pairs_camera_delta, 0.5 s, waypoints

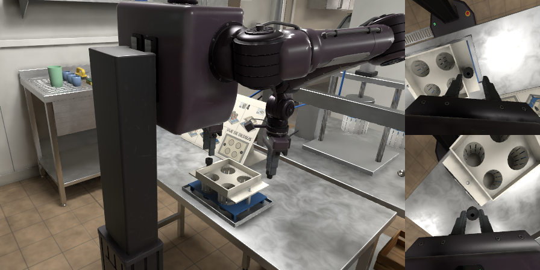R 222 108 1004, -4 92 39, -9 -39 92, 26. L 23 52 1141, -4 92 39, -35 -38 86, 45. Base. Camera 1501, 4 -92 -39

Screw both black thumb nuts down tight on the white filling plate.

R: position x=-51 y=+0 z=-13 rotation rx=+0.5 ry=-13.7 rz=-5.8 grip=-26 | L: position x=+4 y=+26 z=+3 rotation rx=-0.1 ry=+0.1 rz=-0.1 | base forward=+0 left=+0 turn_left=+0.0
